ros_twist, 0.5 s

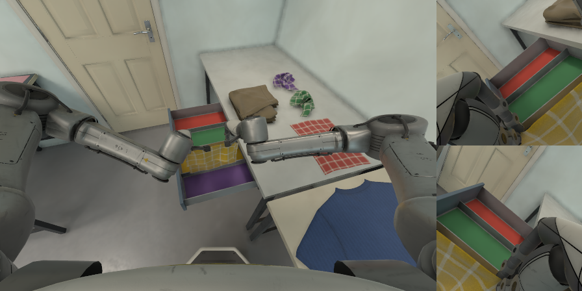R 595 -52 914, 9 3 -100, 93 36 10, 0, tips 17 40 135, 24 53 135, 7 59 136, -11 51 131. L 544 124 915, 10 3 -99, -98 -17 -10, 0, tips 18 -45 134, 27 -56 136, 6 -54 135, -11 -51 132. Base. Head 0 52. Camera 132 0 1470, 62 0 -79, 0 -100 0

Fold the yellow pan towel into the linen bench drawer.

right_twist: {linear: {x: 0.042, y: 0.012, z: -0.040}, angular: {x: 0.00, y: 0.02, z: 0.00}}
right_gripper: {position: 0.000}
right_thumb: {thumb_x: 0.000, thumb_y: 0.000, thumb_z: 0.000}
right_index: {index_x: 0.000, index_y: 0.000, index_z: 0.000}
right_middle: {middle_x: 0.000, middle_y: 0.000, middle_z: 0.000}
right_ring: {ring_x: 0.000, ring_y: 0.000, ring_z: 0.000}
left_twist: {linear: {x: 0.045, y: 0.012, z: -0.040}, angular: {x: 0.00, y: 0.02, z: 0.00}}
left_gripper: {position: 0.000}
left_thumb: {thumb_x: 0.000, thumb_y: 0.000, thumb_z: 0.000}
left_index: {index_x: 0.000, index_y: 0.000, index_z: 0.000}
left_middle: {middle_x: 0.000, middle_y: 0.000, middle_z: 0.000}
left_ring: {ring_x: 0.000, ring_y: 0.000, ring_z: 0.000}
cmd_vel: {linear: {x: 0.000, y: 0.000}, angular: {z: 0.000}}
head: {pan: 0.00, tilt: 0.00}
